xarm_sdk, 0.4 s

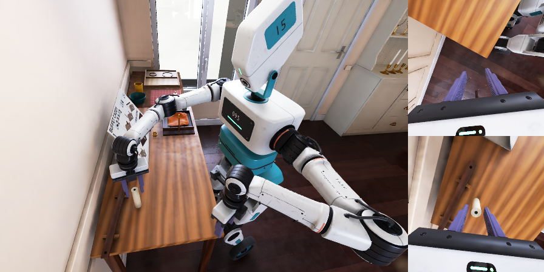R 577 -32 110, 0 0 -100, -100 4 0, 46. L 340 280 178, 0 0 -100, -94 -33 0, 55. Base. Camera 601 499 837, -41 -65 -64, -88 47 9
right.set_servo_cartesian([576.6, -32.2, 110.3, -179.9, -0.1, -92.1])
right.set_gripper_position(308)
left.set_servo_cartesian([340.1, 280.3, 177.6, 180.0, 0.0, -70.7])
left.set_gripper_position(366)
base.move(0.0, 0.0, 0.0)

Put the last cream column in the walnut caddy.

right.set_servo_cartesian([576.5, -32.3, 71.2, -179.8, -0.1, -92.0])
left.set_servo_cartesian([340.1, 280.6, 177.5, 180.0, 0.1, -70.7])
